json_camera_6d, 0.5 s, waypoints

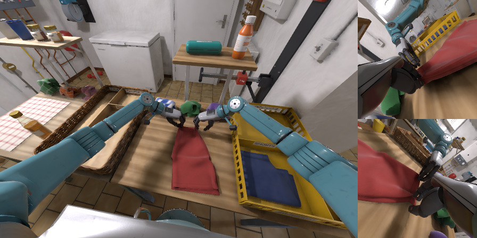R 123 48 646, -10 63 77, -96 -28 10, 25, tips 15 27 125, 21 67 126, 4 67 125. L 1 36 656, 30 64 71, -95 18 24, 0, tips 17 -44 122, 21 -58 126, 5 -53 123. Base. Head 9 49. Camera 561, 0 -66 -75
{"right": {"position": [0.123, 0.048, 0.646], "rotation": [-0.276, 0.722, -0.634, -0.956, -0.278, 0.099], "gripper": 0.025, "thumb": [0.015, 0.027, 0.125], "index": [0.021, 0.067, 0.126], "middle": [0.004, 0.067, 0.125]}, "left": {"position": [0.001, 0.036, 0.656], "rotation": [-0.024, 0.749, -0.662, -0.953, 0.182, 0.240], "gripper": 0.000, "thumb": [0.017, -0.044, 0.122], "index": [0.021, -0.058, 0.126], "middle": [0.005, -0.053, 0.123]}, "base": [0.000, 0.000, 0.000], "head": [0.149, 0.849]}

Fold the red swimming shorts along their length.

{"right": {"position": [0.146, 0.038, 0.618], "rotation": [-0.522, 0.638, -0.566, -0.851, -0.438, 0.291], "gripper": 0.042, "thumb": [0.015, 0.019, 0.125], "index": [0.021, 0.075, 0.126], "middle": [0.004, 0.075, 0.125]}, "left": {"position": [0.000, 0.030, 0.647], "rotation": [-0.023, 0.751, -0.660, -0.909, 0.259, 0.327], "gripper": 0.000, "thumb": [0.021, -0.074, 0.104], "index": [0.019, -0.030, 0.111], "middle": [0.005, -0.044, 0.118]}, "base": [0.000, 0.001, 0.000], "head": [0.146, 0.848]}
